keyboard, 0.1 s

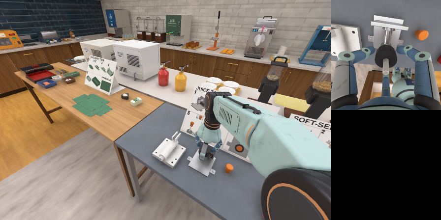R 175 500 384, 0 100 0, 54 0 -84, 58, tips 0 -37 146, 32 18 147, -32 19 146. Base. Camera 622, 0 59 81, 100 0 0

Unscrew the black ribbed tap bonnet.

> x10 thumb 0 10 0 index -5 -3 0 middle 9 -5 0
